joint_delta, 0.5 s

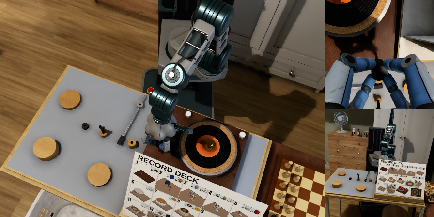R joints -39 69 8 112 -2 54 35, 510 -72 924, 11 -4 -99, 44 -89 8, 25, tips 0 -23 157, 21 0 157, 0 21 157, -23 0 157. Torso joints 527. Base. Camera 950 -46 2053, -45 -2 -89, -7 100 1

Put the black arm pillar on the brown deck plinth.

R499499512509501480500485t500504498i489501495m501489495r510501495 B500500500
